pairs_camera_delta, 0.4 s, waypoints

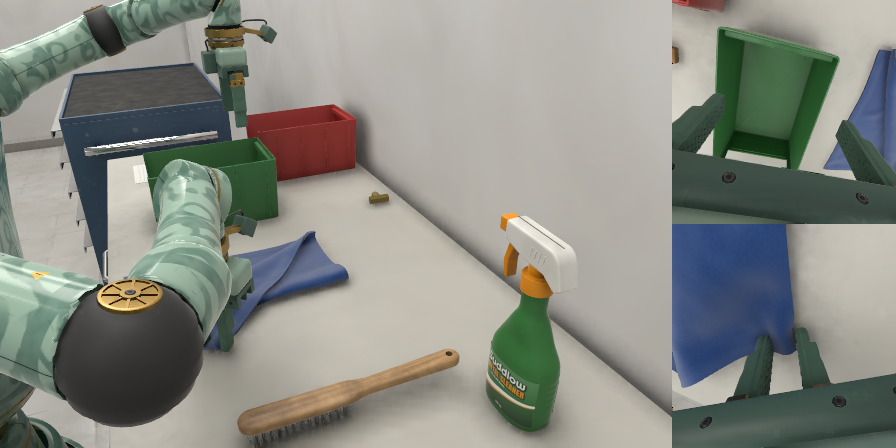R -162 153 708, 2 89 46, 96 12 -27, 24. L -191 -211 993, 3 89 46, 36 42 -83, 110. Camera 1351, -3 -89 -46

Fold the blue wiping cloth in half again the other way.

R: position x=-8 y=+2 z=+4 rotation rx=-0.4 ry=+0.8 rz=+0.1 grip=-15 | L: position x=+1 y=+0 z=+1
